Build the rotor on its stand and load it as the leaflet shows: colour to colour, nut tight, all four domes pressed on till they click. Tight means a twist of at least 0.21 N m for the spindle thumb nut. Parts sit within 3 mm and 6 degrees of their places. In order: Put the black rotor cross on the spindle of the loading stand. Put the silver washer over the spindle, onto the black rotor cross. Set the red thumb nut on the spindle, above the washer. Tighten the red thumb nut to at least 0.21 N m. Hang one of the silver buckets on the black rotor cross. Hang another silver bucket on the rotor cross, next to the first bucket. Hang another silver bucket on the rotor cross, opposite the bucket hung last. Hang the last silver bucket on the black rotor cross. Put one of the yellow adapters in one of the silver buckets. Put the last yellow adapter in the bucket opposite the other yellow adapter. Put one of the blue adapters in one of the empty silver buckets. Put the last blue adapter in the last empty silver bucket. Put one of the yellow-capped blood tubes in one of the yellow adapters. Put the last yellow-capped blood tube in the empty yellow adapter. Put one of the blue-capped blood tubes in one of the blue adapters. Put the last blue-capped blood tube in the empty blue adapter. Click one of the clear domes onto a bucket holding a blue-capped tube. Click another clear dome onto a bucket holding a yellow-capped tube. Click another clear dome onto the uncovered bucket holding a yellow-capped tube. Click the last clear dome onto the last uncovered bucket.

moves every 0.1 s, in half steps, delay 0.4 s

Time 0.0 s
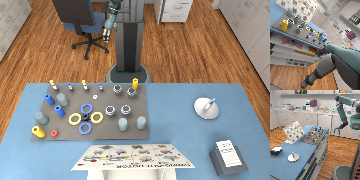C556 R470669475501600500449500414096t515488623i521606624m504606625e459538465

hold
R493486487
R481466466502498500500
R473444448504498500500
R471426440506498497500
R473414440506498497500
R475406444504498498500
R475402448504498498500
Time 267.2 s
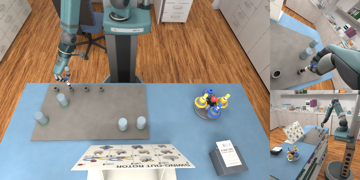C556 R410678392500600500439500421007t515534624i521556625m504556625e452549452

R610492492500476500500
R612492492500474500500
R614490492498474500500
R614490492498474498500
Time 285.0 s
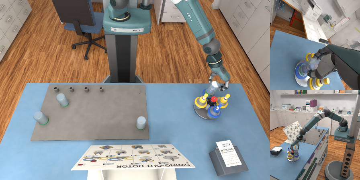C556 R618670378500600500574500433041t515519624i522575625m504576625e538572445

hold
hold
R500496500
hold
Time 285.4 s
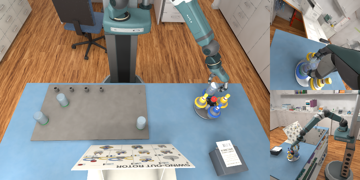C556 R618671378500600499574500433041t515519624i522575625m504576625e538573445

hold
hold
R498496500
hold
hold
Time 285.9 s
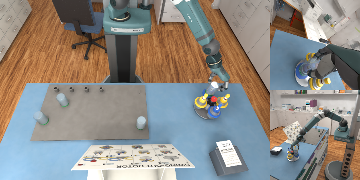C556 R618670378500600500574500433041t515519624i522575625m504576625e538572445

hold
R500504500t502523495i498487498m501490498
R500508500
hold
hold
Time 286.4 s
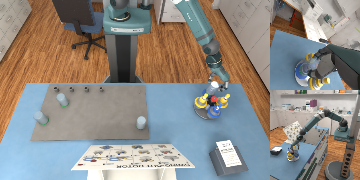C556 R618670378500600499574500433041t515519624i522575625m504576625e538572445

hold
Rt501512498i500493499m501495499
Rt499500500i500499500m500499500
Rt500498500i500502500m500502500
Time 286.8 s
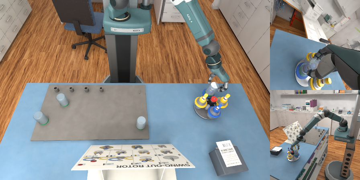C556 R618671378500600499574500433042t515519624i520575625m504576626e538572445

Rt500497500i500504500m500504500
Rt500491500i500510500m500510500
Rt500490500m500507500
Rt500494500i500505500
Rt500499500
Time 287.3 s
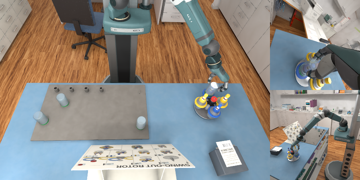C556 R618671378500600499574500433046t515516625i521577626m504578626e538572445

R498484500
R498452500
R490424495500502500500
R473408490500504500500
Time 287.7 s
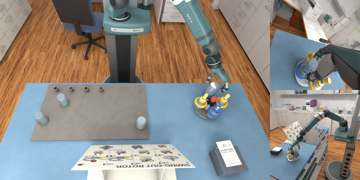C556 R618671378500600499574500433063t515508625i521585626m504585626e538572445

R452416480500508500500
R427438468500512500500
R410472460500514502500
R404504456502516502500
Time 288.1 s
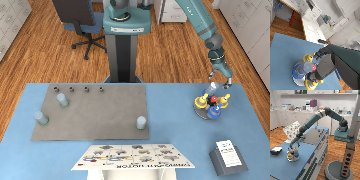C556 R616659377500600499574499432062t515509625i521585626m504585626e535567447

R402526455502518500500
R402534455500518500500
R402536455500518500500
R400536455500518502500
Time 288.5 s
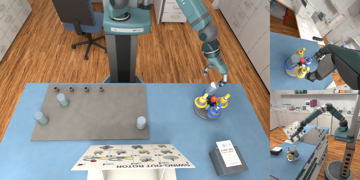C556 R600649371500600499567499426062t515509625i521585626m504585626e526558449

R400536457500518502500
R400538455500518500500
R400538455500518500500
R400538455500518500500
